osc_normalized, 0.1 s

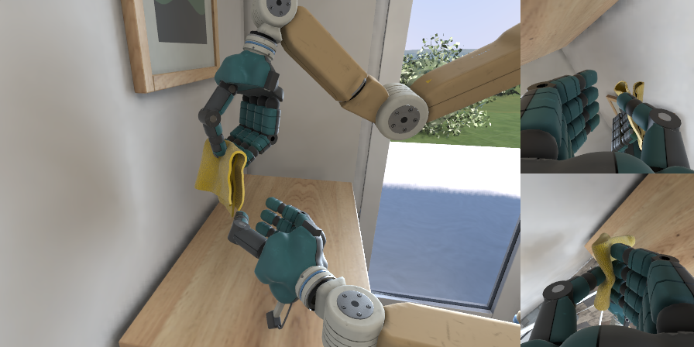R 685 -71 1248, 28 26 -92, -65 -66 -38, 5, tips 0 -15 178, 43 16 183, 14 16 183, -14 16 183, -43 16 183. L 621 -35 1106, 64 -77 3, 70 60 39, 31, tips 0 30 180, 43 -26 183, 14 -26 183, -14 -26 183, -43 -26 183. Camera 506 472 1423, 19 -91 -38, -98 -20 0

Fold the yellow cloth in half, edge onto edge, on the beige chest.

[0.000, 0.000, 0.000, 0.000, 0.000, 0.000, 1.00, 0.000, 0.000, 0.000, 0.000, 0.000, 0.000, 0.000, 0.000, 0.000, 0.000, 0.000, 0.000, 0.000, 0.000, 0.000, 0.027, -0.015, 0.009, 0.000, 0.000, 0.000, 0.66, 0.000, 0.000, 0.000, 0.000, 0.000, 0.000, 0.000, 0.000, 0.000, 0.000, 0.000, 0.000, 0.000, 0.000, 0.000]
